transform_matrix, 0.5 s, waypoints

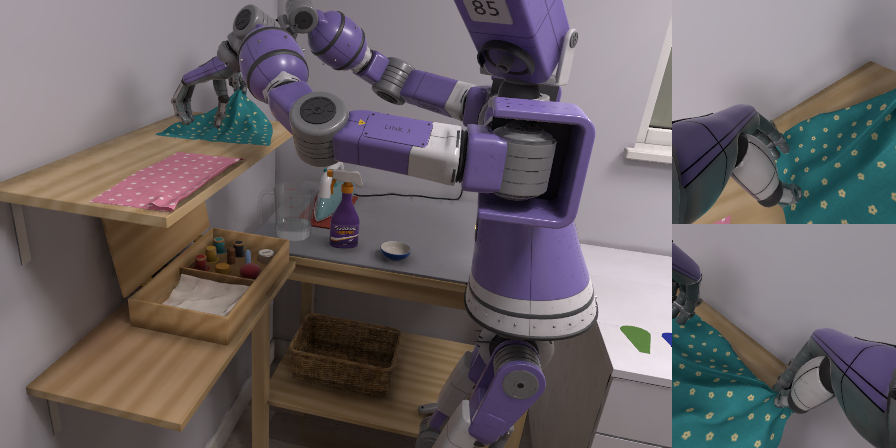R 622 -183 446, 20 3 -98, 97 12 20, 0, tips 12 38 125, 21 49 125, 5 52 126, -12 42 119. L 623 3 407, 7 0 -100, -99 -10 -7, 43, tips 15 -18 124, 21 -75 125, 4 -75 125, -12 -77 121. Base. Camera 98 1045 676, 20 -90 -40, -97 -24 6
right matrix: -0.119 0.973 0.198 0.622 0.993 0.116 0.028 -0.183 0.004 0.200 -0.980 0.446; gripper: 0.000; thumb: 0.012 0.038 0.125; index: 0.021 0.049 0.125; middle: 0.005 0.052 0.126; ring: -0.012 0.042 0.119
left matrix: 0.105 -0.992 0.075 0.623 -0.994 -0.105 0.002 0.003 0.006 -0.074 -0.997 0.407; gripper: 0.043; thumb: 0.015 -0.018 0.124; index: 0.021 -0.075 0.125; middle: 0.004 -0.075 0.125; ring: -0.012 -0.077 0.121
base: 0.000 0.000 0.000

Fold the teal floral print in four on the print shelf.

right matrix: -0.146 0.979 0.141 0.627 0.989 0.144 0.022 -0.186 0.001 0.143 -0.990 0.438; thumb: 0.020 0.077 0.104; index: 0.019 0.027 0.114; middle: 0.005 0.039 0.119
left matrix: 0.136 -0.991 0.003 0.604 -0.991 -0.136 -0.002 0.002 0.002 -0.002 -1.000 0.393; middle: 0.004 -0.076 0.125; ring: -0.012 -0.076 0.121
